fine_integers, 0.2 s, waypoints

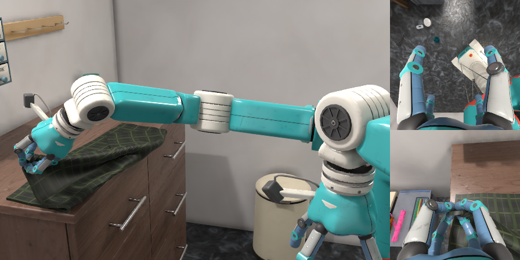R 709 -573 892, 54 -49 -68, -82 -14 -56, 4, tips 0 -9 119, 9 0 119, 0 8 119, -6 0 117. L 419 -27 886, 0 0 -100, 0 -100 0, 126, tips 0 73 123, 73 0 123, 0 -73 123, -73 0 123. Camera 807 260 1249, -48 -80 -35, -86 51 0
70885,-57257,89242,-19800,20267,-12261,408,0,-929,11902,890,0,11934,0,819,11893,-581,0,11739,41859,-2705,88644,-31403,11,70,12610,0,7273,12311,7278,0,12309,0,-7278,12309,-7280,0,12308

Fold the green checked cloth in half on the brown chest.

72596,-58289,85242,-20003,20094,-12319,0,0,985,10515,-2114,0,9316,0,-2031,9358,1954,0,9518,41812,-2670,88708,-31414,0,9,12610,0,7273,12311,7278,0,12309,0,-7278,12309,-7280,0,12308
